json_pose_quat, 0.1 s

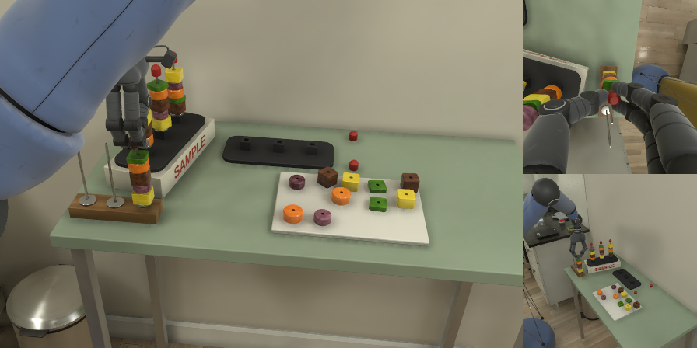R 530 -338 172, -9 -3 -100, -99 10 9, 3, tips 0 -13 174, 15 12 176, -15 14 176. Base. Camera -336 -565 674, 83 0 -56, 1 -100 1
{"arm": {"position": [0.530, -0.338, 0.172], "rotation": [0.045, 0.672, -0.739, -0.019], "gripper": 0.003, "thumb": [0.000, -0.013, 0.174], "index": [0.015, 0.012, 0.176], "middle": [-0.015, 0.014, 0.176]}, "base": [0.000, 0.000, 0.000]}

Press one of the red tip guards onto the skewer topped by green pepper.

{"arm": {"position": [0.529, -0.338, 0.176], "rotation": [0.046, 0.672, -0.739, -0.019], "gripper": 0.000, "thumb": [0.000, -0.003, 0.170], "index": [0.015, 0.005, 0.173], "middle": [-0.015, 0.003, 0.172]}}
